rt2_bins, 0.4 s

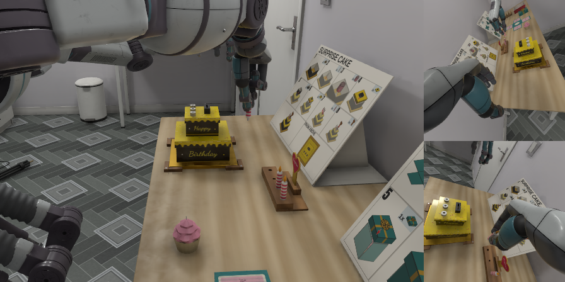R 697 -199 973, 0 0 -100, 60 80 0, 0, tips 22 45 152, 24 72 155, 9 56 78. L 716 240 1004, 0 0 -100, -37 93 0, 68, tips 22 -14 153, 30 -102 155, 6 -102 154. Base. Camera 487 -1012 1239, 14 91 -40, 99 -15 0

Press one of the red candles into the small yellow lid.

0 103 161 137 127 127 125 255 128 128 128 128 128 128 128 128 128 128 128 128 128 128 128 108 128 128 128 128 128 128 128 128 128 128 128 128
